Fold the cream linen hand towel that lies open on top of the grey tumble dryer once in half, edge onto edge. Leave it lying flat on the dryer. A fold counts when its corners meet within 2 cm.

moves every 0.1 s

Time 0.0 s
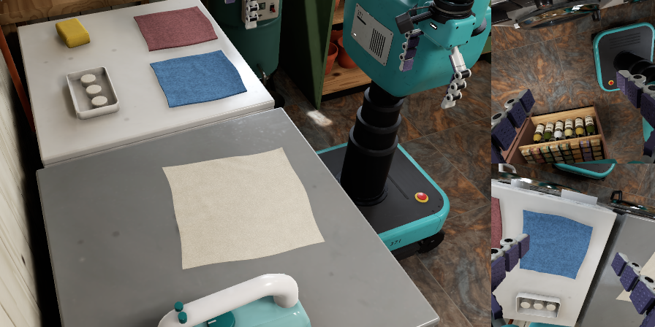C544 R497641517500600500539500408116e558522577 L586640448500600500461500592116e618513519

R501499501500500500460 L501498501500500500460
R503500495500501500460 L495500496500499500460
R506502484500503500460 L487502488500498500460
R509505470500506500500 L476506477500496500460
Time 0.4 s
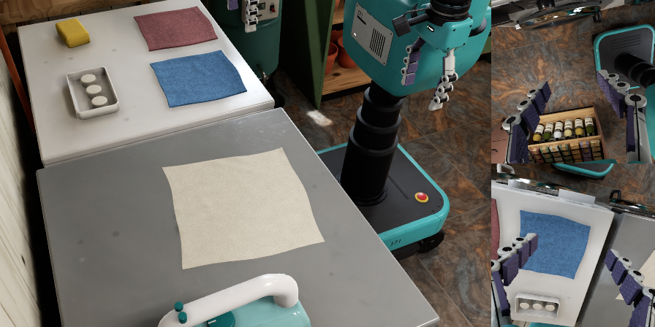C544 R498641514500600500537500407088e558522576 L584641445500600500460500591076e617514516

R512509456500509500460 L466509467500494500460
R515512448500511500460 L459511460500492500460
R517513444499512500460 L456513457500492500469
R518514444499513500460 L456513457500491501500
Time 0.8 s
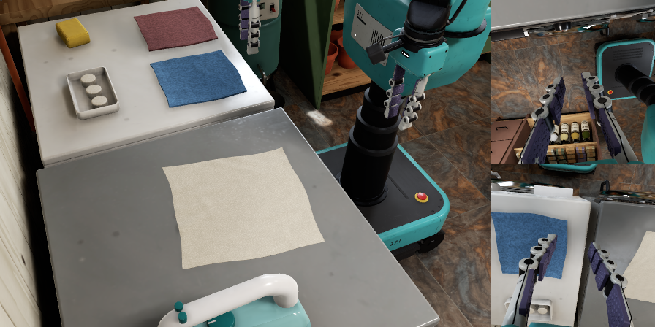C544 R503646496500600501525501403037e556527567 L570646431501600501452500588028e608517500

R518514445499514500477 L457514458499491501500
R517515445499515500500 L457515459499490501500
R517517446499515500500 L457517459499489501500
R517519446499516500500 L456519459499489501500
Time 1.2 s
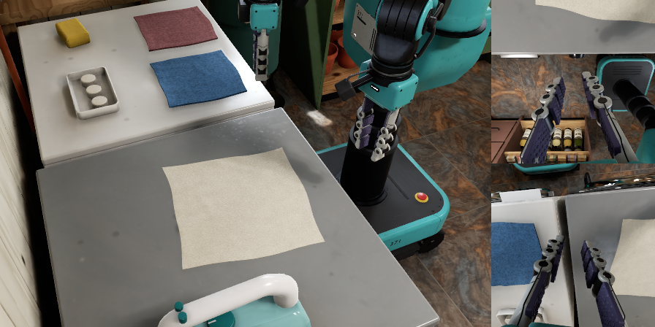C544 R509652477500600501507501400028e555535555 L555652416500600500441500581028e598524485

R517521447499518500500 L457521459499488501500
R516523448499519500500 L459523461499487500500
R515526451499521500500 L461525463500486500500
R514528456499522500500 L465528467500485501500
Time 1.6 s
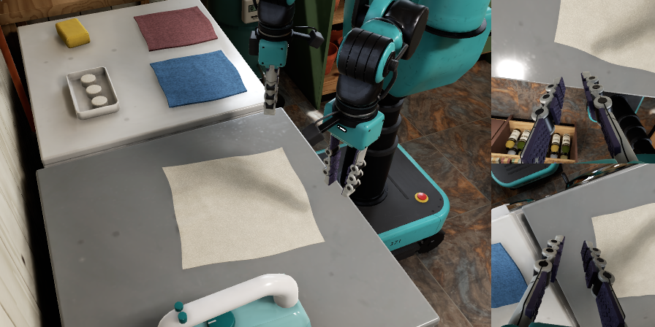C544 R514661459500600501484501401028e555546542 L541660402501600501429500571028e588536473

R512528463499522500500 L471529471499485501500
R510528471499522500500 L478529478499485501500
R507528480499521500500 L484528485499486501500
R505525488499518500500 L489524491499488501500
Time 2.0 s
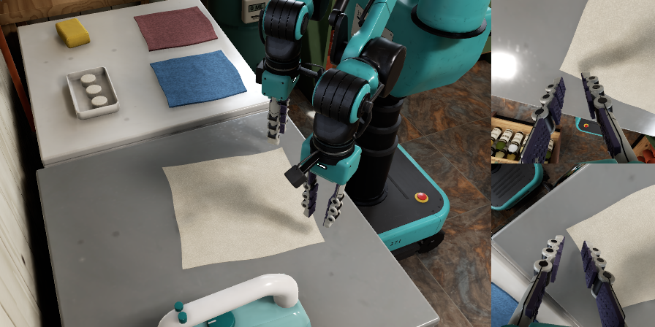C544 R517671449500600501459501409028e554557534 L533671394500600500418500557028e581547464

R503520494499514500500 L494520496499490500500
R501512498499510500500 L498512499499493500500
L500505501
hold
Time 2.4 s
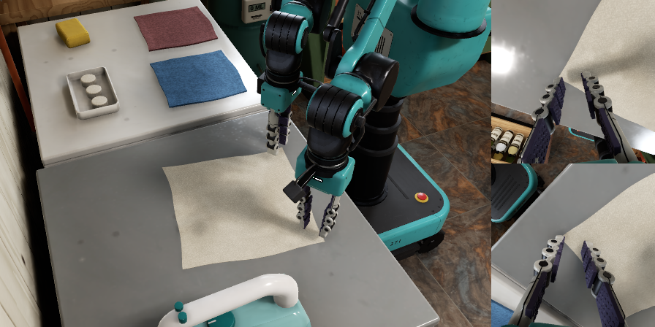C544 R518676447500600500449500414028e554562531 L532676393500600500414500551028e579552461

hold
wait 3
R501497502 L500496501
hold
R501497502 L501496502
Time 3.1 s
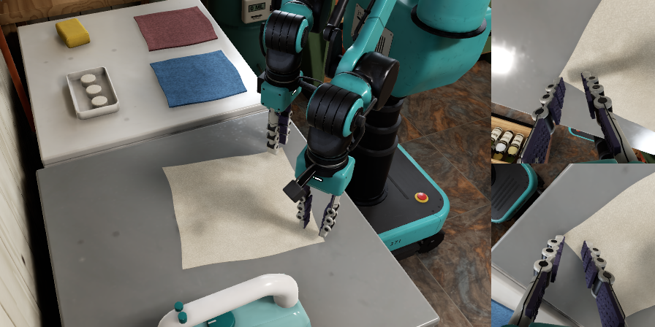C544 R518676448500600500449500414028e554562531 L532676393500600500414500551028e579552462

hold
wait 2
L500499501
R500500501 L500500500
R500502500 L500502500
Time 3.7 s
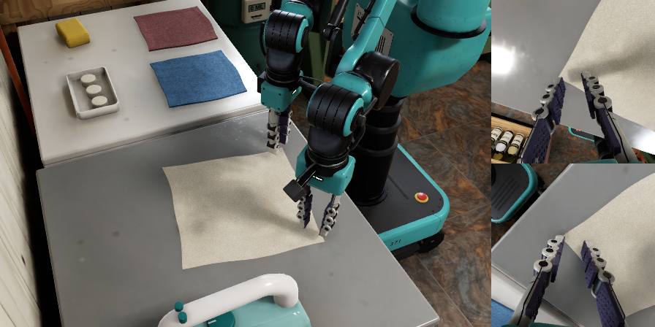C544 R518676448500600500449500414028e554562531 L532676393500600500414500551028e579552462

R500504500 L500504499
R500504500 L500505499501500500500
R500505500 L500505499
R501505501 L500505500
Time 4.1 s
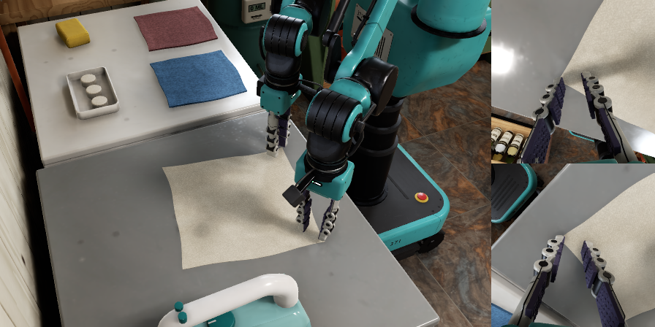C544 R518678447500600500449500414028e554563531 L532678392500600500414500551028e578554460

R501505501 L500505501
R501505501 L500505501
R500505501 L500505502
R500506501 L500505501
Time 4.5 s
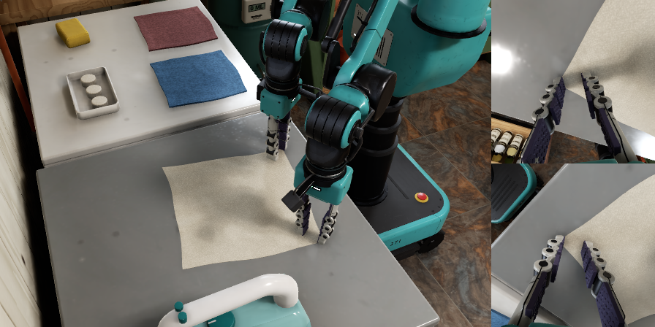C544 R518680447500600500449500414028e553565530 L532680392500600501414500551028e578555459

R500506501 L500505501
R500498501 L500498501
hold
hold
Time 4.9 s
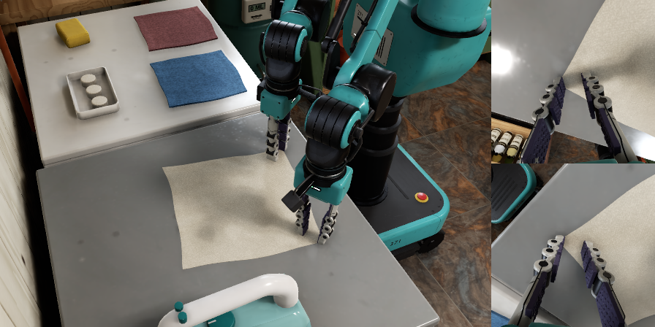C544 R518680447500600500449500414028e553565530 L532680392500600500414500551028e577555459

hold
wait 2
R501500501 L501500501
R500501501500500500492 L501501502500500500492
R500501500 L499502502
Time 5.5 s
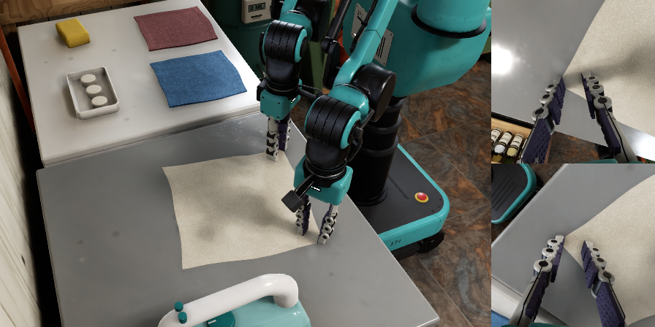C544 R518680447500600500449500414026e553565530 L532680393500600500414500551027e577555459

R498501498500500500490 L497502503500500500490
R497501496500500500493 L495502504500500500490
R497501495 L494502504
R497501496 L495502504
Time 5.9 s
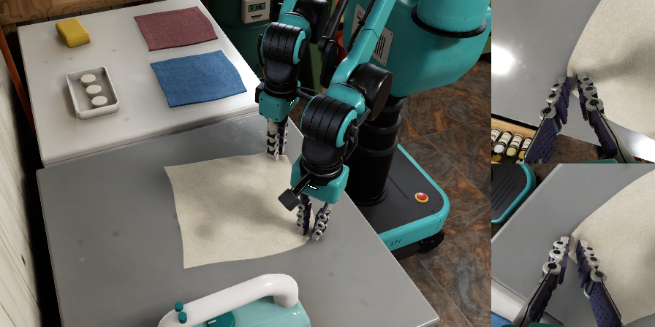C544 R517680446500600500449500414013e553567529 L531680393500600500414500551013e577556460

R498501497500500500493 L496502503500500500493
R498501498500500500493 L498502502500500501493
R499500499500500500495 L499501501500500501495
R500500500
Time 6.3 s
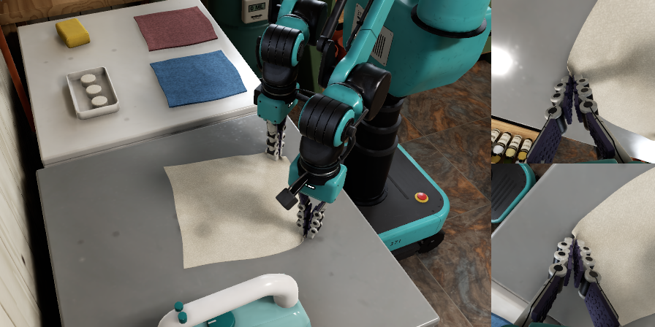C544 R516681445500600500449500414002e553568529 L530681394500600500414500551003e576556460

L500501501500500500500
hold
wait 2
R500499501 L500499501
R499494500 L498494501
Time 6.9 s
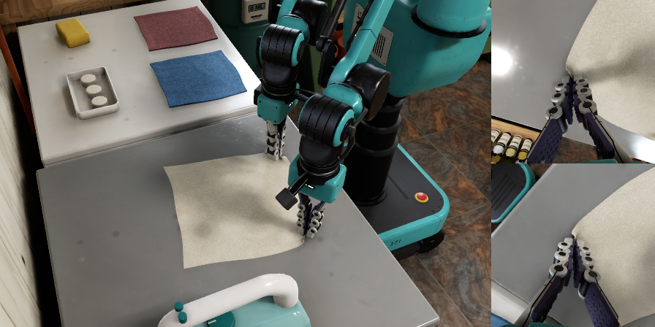C544 R516681445500600500449500414001e553568529 L530681394500600500414500551001e576556460

R497487498 L495488502
R493480495499502500500 L490481503500497500500
R488477493498506500500 L486476504500494501500
R485476493497510500500 L483476503499490502500
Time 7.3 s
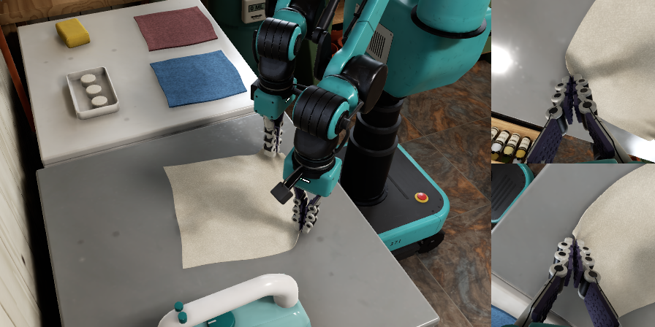C544 R514676443500600500447500415001e552567530 L527676394500600501413500549001e576553462

R484478494496513500500 L483478501499487502500
R488485497497510501500 L488485500500490502500
R494492499 L494491500500494501500
hold
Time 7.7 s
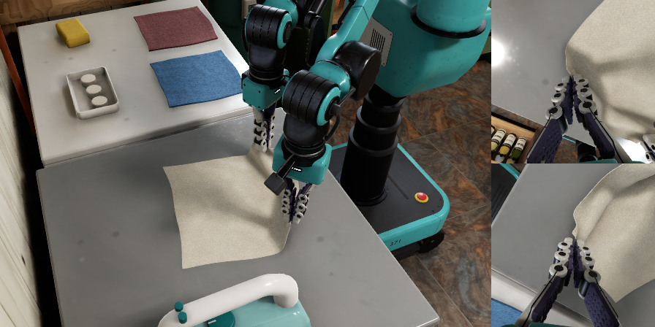C544 R509671441500600496437497422001e551565531 L522671394498600500408498538001e576552464

hold
hold
hold
R495492500498505500500 L495492500500495501500
R489486499497511499500 L489485499500489502500
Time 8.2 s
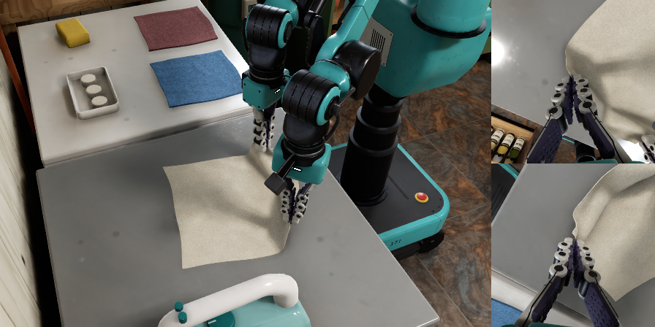C544 R509670441500600496436497423001e551565531 L521670394498600500407498536001e576552464

R482479498495516499500 L483479498500484502500
R478476498494519499500 L479476497499480503500
R477475497494521500500 L477475496499479503500
R477475497494522500500 L477475496499478503500
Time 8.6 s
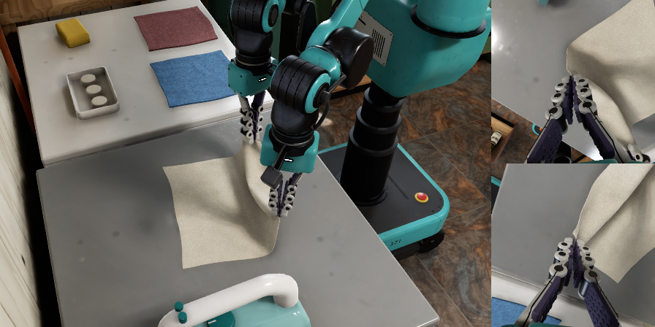C544 R502663440499600490422494438001e549562534 L515663393495600499401495516001e575550465

R477479496494522500500 L477479496500478504500
R477484497494521500500 L477484496499478504500
R476493497494521500500 L476493496499478504500
R476501497494521500500 L476501496499478503500
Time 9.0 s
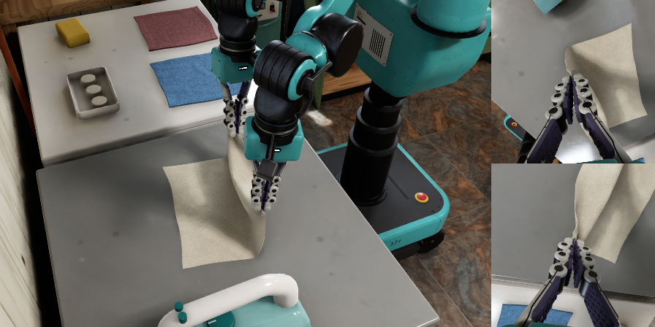C544 R494658438497599484409491461001e546561536 L507658391492600497401492490001e573551466

R477509496494522500500 L476509496500478503500
R477514496494522500500 L477514496500478503500
R477517497494522500500 L477517496500478504500
R477519497494521500500 L477519496499478504500
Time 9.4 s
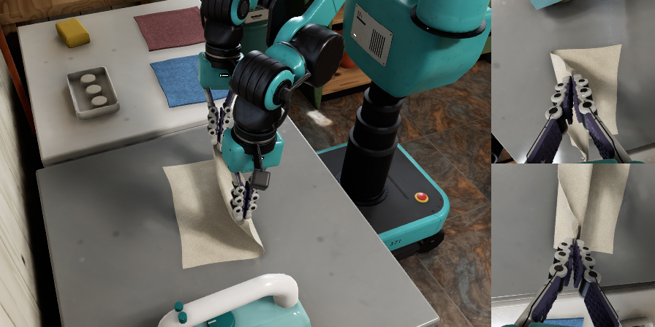C544 R486663436492598479402489486001e543565535 L498663389490599494407489464001e569557465

R477520497494521500500 L476520496499478504500
R477520497494521500500 L477520496499478503500
R477520498494522500500 L477520495499478503500
R477520498494521500500 L477519494499478504500
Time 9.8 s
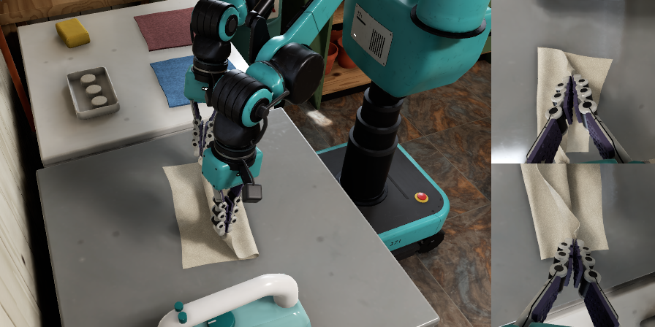C544 R478670435487596475401490512001e540572534 L490670387488599491420485442001e564565463

R478518499495520500500 L478518494499479504500
R479516500495517500500 L480516493500482503500
R480512501497512500500 L481512493500488502500
R481509502 L483508493
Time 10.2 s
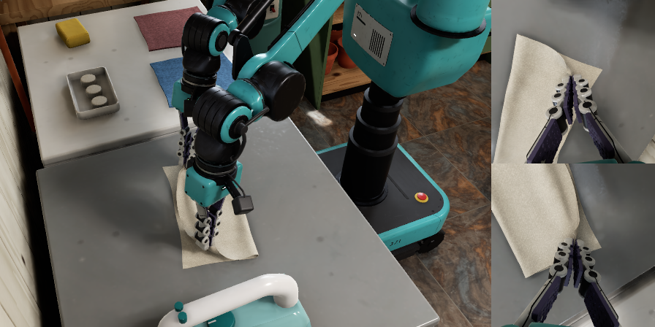C544 R470677434482595473406492533001e537578533 L483677384488598488435483426001e560576462

R486504502 L488504496
hold
hold
hold
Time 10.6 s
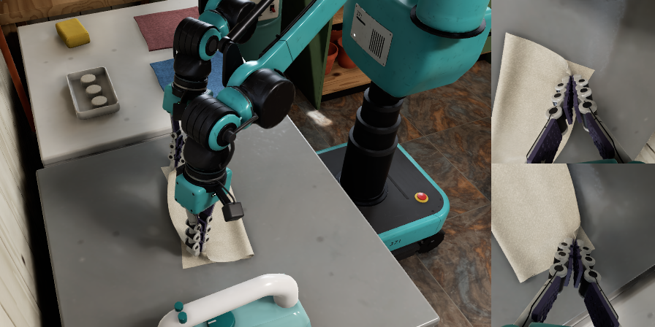C544 R466678434482595473407492535001e536582533 L479678382487598488437482425001e559580461

R501498501
R501499501500500500522 L501498500499500500523
hold
hold
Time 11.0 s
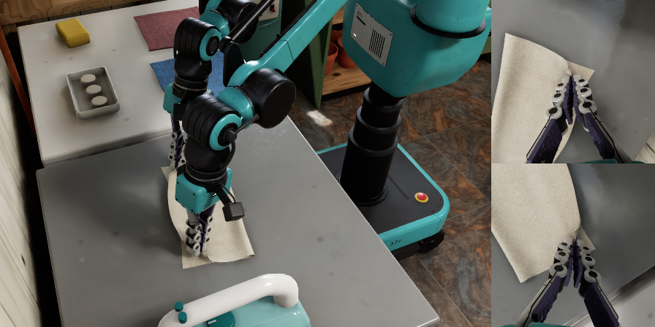C544 R467678434482595473407492535004e536582533 L480678382487598487437482425003e559580461

hold
hold
hold
R501496501 L500496502
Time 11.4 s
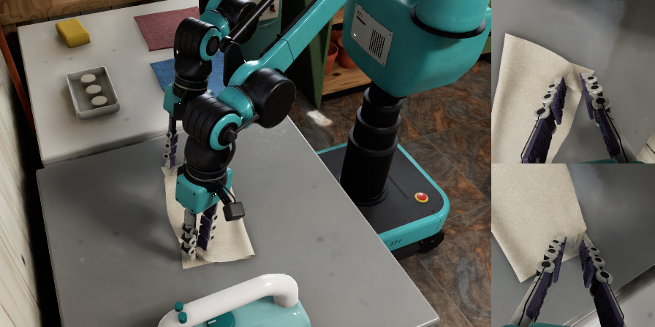C544 R467678434482595473407492535023e536582533 L480678382487598487437482425025e559580461

R502489501 L501488503
R505482499500500500492 L503481506500500500492
R515483494 L509483515
R524491489500500500488 L514491524500500500487
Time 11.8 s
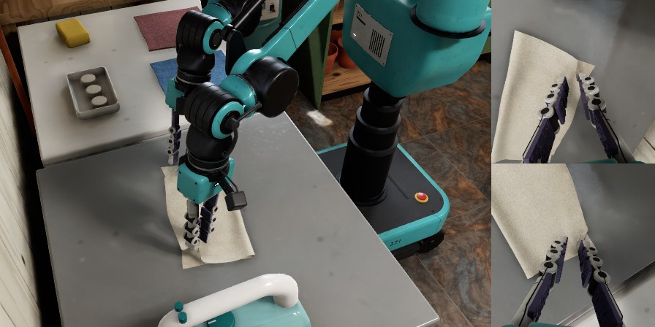C544 R469674433482595473407492535012e537579533 L481674385487598487437482425012e560575462

R523505487 L513506524
R512516488 L508516515
R495516496499500501500 L499515499498500502500
R480509505498500502500 L491508485496500504500
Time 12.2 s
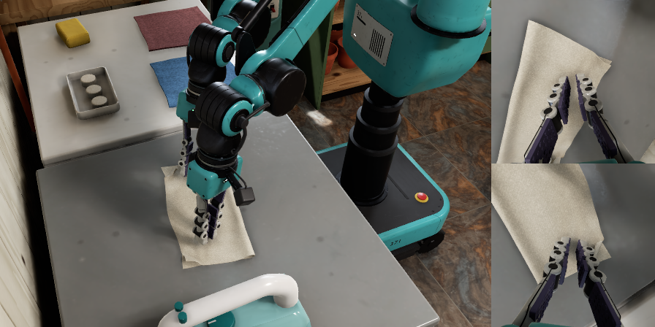C544 R472679429481594473407491535011e539583531 L483679388486598486437480425012e560571464

R470501514497500503500 L486500476495500505500
R467497518497500503500 L484497472494500506500
R467497519498500503500 L484497472494500506500
R470498517498501503500 L485498474494500506500
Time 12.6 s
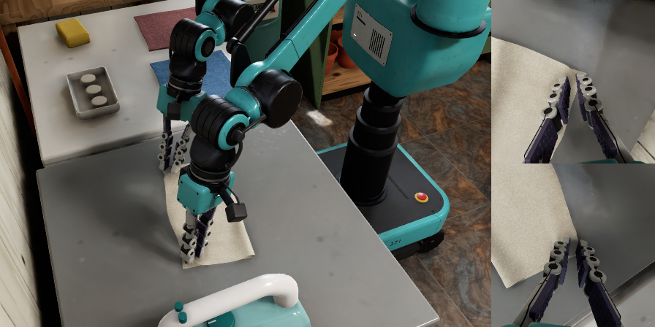C544 R461679434478593470407489535011e535583533 L477679379480596480438471427012e560577462

R480500511 L490499483
R490501506 L495499492497500503500
L499499499
R501498502500500500518 L501497501499500501519
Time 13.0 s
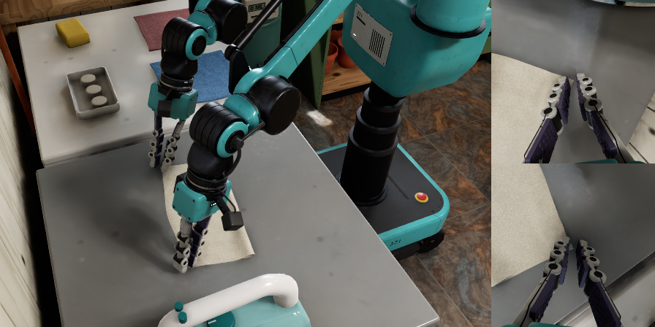C544 R457679436477592470407488536011e533584535 L476679375477594477439467428012e560580461

R502490502501500500500 L502490502501500499500
R504480502502500499500 L503480503502500497500
R509466502502500498500 L508466505504500495500
R515456503503500497500 L514456508505500494500
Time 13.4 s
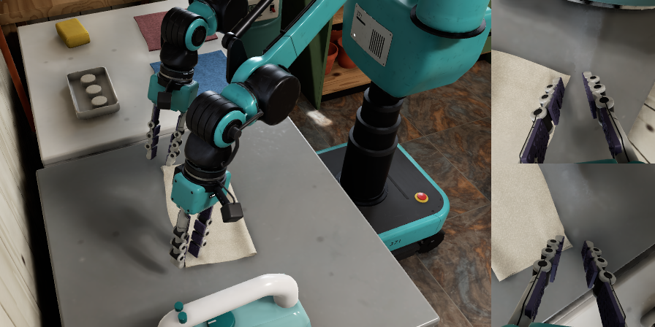C544 R459672436478593472407489535029e533581535 L477672376480596480438472427031e560578461

R523450504504500496500 L522450511506500493500
R530449504504499496500 L528449514507500493500
R537452505504499496500 L534451517507500493500
R540455505503500496500 L537455519507500494500
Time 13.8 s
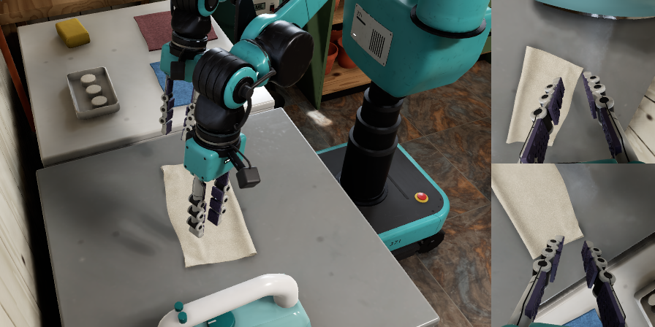C544 R469656437483596476406492534029e538568537 L486656381488598487436483425031e564566463

R538463505503500497500 L534463518505500495500
R532472504502500498500 L528472515504500496500
R519483503502500498500 L518483510
R509492502
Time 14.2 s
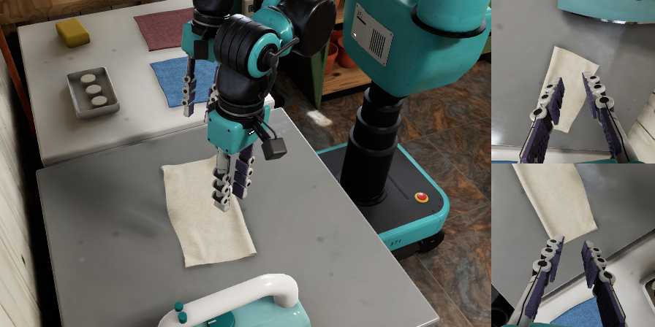C544 R479647439485597479406493534029e544558539 L495647385492599492436488424031e569555466

L503497502501500499500
hold
hold
hold
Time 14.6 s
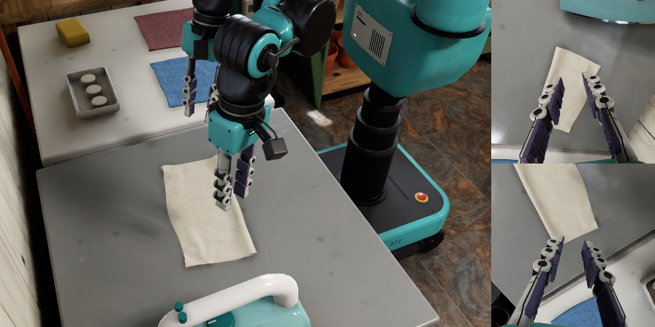C544 R479647438486597479406493534029e544558539 L495647385493599493436490424031e569555466

hold
hold
hold
hold
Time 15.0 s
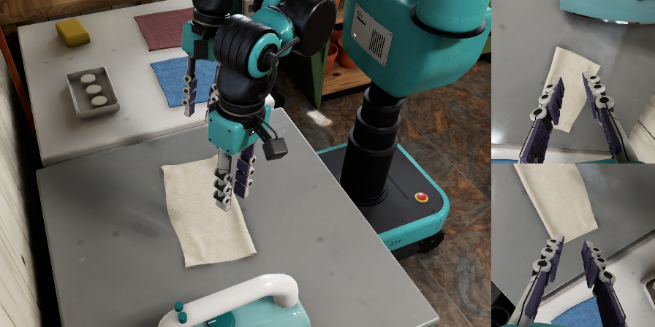C544 R479647439486597479406494534029e544558539 L495647385493599493436490424031e569555466

hold
hold
hold
hold
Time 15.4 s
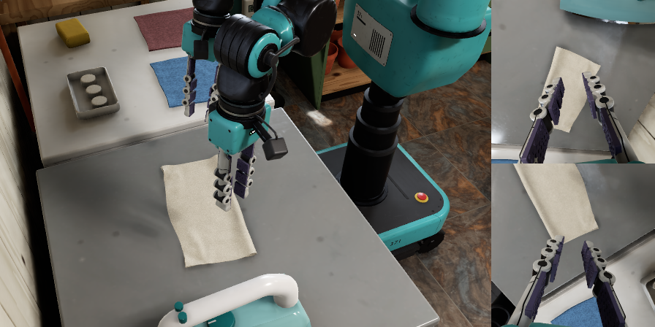C544 R479647439486597479406494534029e544558539 L495647385493599493436490424031e569555466

done
